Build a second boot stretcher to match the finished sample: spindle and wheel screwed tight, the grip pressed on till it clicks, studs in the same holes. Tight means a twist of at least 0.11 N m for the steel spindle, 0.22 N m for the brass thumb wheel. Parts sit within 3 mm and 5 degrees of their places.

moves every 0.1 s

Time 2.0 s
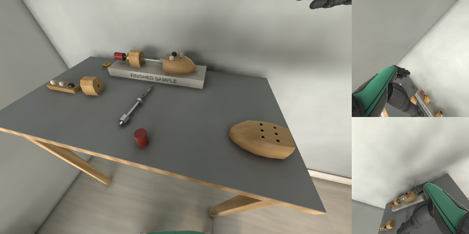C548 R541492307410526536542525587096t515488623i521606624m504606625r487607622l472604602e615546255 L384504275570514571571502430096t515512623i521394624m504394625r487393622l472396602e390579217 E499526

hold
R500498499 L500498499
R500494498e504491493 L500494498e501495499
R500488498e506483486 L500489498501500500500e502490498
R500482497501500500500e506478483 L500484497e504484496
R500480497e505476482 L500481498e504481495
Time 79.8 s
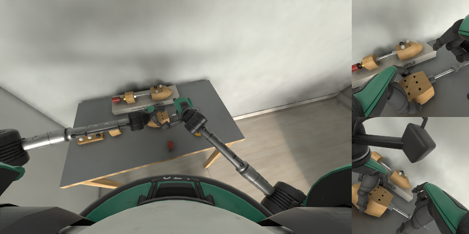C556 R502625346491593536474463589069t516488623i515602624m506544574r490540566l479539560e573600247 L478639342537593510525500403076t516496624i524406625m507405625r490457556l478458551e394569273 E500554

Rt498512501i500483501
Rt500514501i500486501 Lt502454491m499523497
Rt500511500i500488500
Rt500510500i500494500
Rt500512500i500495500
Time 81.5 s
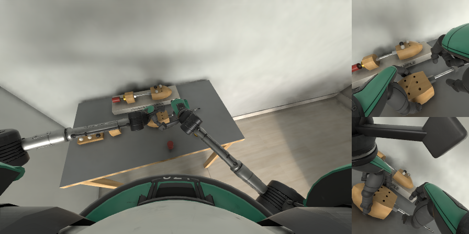C556 R498631348492593536474463589024t515519624i515574625m506543574r490540566l479539559e569600248 L478639342536593510525500403076t516496624i524406625m506405625r490457556l478458551e394569273 E500554

R483526506t500502500i500498500m500501500r500501500l500501500
R488524503t501511498i501490498m500500499r500500499l500500499
R493520500t500493501i499507501m500500501r500500501l500500501e497501502
R497512499i499505501e502500503
Rt499492502
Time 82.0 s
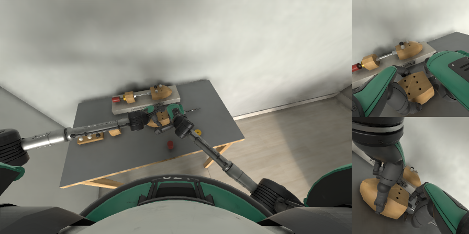C556 R493640349491593536474463589020t515522624i515572625m506544574r490541566l479539559e564601249 L478639342537593510525500403076t516496624i524406625m506405625r490457556l478458551e394569273 E500554

hold
Rt500499500
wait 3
R500500502500499501500t500503500i500497500
R501500503500498501500t500505500i500495500
R501500503500498501500i500495500
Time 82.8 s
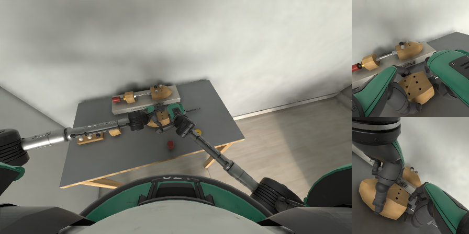C556 R494640349490593536473462589018t515524624i515570625m506544574r490541566l479539559e565601249 L479639342537593510525500403076t516496624i524406625m506405625r490457556l478458551e394569273 E500554

Rt500504500i500495500
Rt500504500i500495500
Ri500495500
Rt500504500i500495500
Rt500499500i500495500
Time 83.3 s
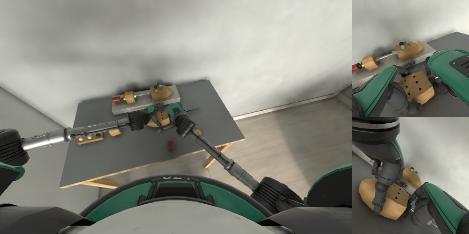C556 R494640349489593536472462588011t515527625i515563626m506544574r490541566l479539559e566601250 L478639342537593510525500403076t517496624i524406625m506405625r490457556l478458551e394569273 E500554

Ri501494500
Ri501494500
Ri501494500
Rt501513497i502489496m500500499r500500499
Rt503529490i505474487m500500497r500500497l500500498
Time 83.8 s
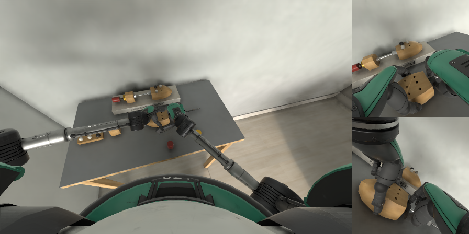C556 R494640350489593536473462588008t515527624i517558626m506544573r490541566l479539559e566601250 L479639342537593510525500403076t516496624i524406625m506405625r490457556l478458551e394569273 E500554

Rt505541481i508463476
Rt504540481i508462475m500500497r500500497l501500497
Rt505540481i509461475m500500497r500500497
R499498501496500498500m500500497r500500497l501501498
R499498502489500496500m500500497r500500497l500500498
